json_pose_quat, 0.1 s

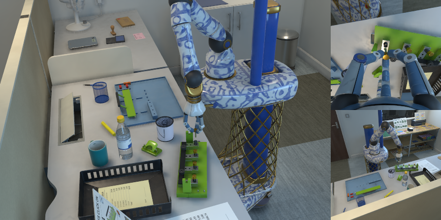R 271 283 132, -1 0 -100, 61 79 -1, 10, tips 0 -13 146, 12 6 147, -12 6 147. Base. Camera 635 1588 1106, -15 -83 -54, -97 22 -6
{"arm": {"position": [0.271, 0.283, 0.132], "rotation": [0.007, -0.324, -0.946, 0.001], "gripper": 0.010, "thumb": [0.000, -0.013, 0.146], "index": [0.012, 0.006, 0.147], "middle": [-0.012, 0.006, 0.147]}, "base": [0.000, 0.000, 0.000]}

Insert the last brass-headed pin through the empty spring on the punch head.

{"arm": {"position": [0.271, 0.283, 0.130], "rotation": [0.006, -0.322, -0.947, -0.001], "gripper": 0.000, "thumb": [0.000, -0.003, 0.141], "index": [-0.002, 0.000, 0.139], "middle": [0.002, -0.002, 0.138]}}
